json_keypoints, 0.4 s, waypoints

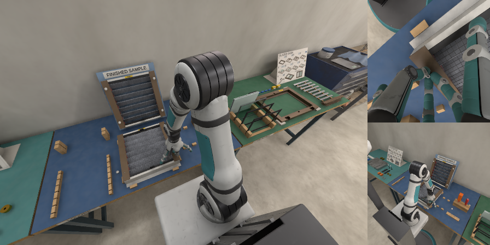R 407 41 73, -1 -1 -100, 100 -1 -1, 5, tips 0 -9 147, 101 -33 139, 6 8 147, -7 9 146, -94 -31 143. Base. Camera 12 156 845, 59 -26 -76, -40 -92 0
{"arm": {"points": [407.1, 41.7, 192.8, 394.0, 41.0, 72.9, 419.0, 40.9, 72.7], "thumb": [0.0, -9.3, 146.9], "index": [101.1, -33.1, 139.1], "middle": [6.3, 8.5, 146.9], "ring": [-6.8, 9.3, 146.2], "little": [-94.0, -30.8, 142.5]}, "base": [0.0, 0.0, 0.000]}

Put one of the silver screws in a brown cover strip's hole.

{"arm": {"points": [406.7, 42.1, 188.3, 396.8, 41.7, 68.3, 416.8, 41.7, 68.3], "thumb": [-1.0, -4.1, 144.1], "index": [102.3, -33.6, 138.5], "middle": [5.6, 7.1, 146.2], "ring": [-3.5, 2.5, 141.8], "little": [-94.0, -30.9, 142.3]}, "base": [-0.4, -0.7, 0.000]}
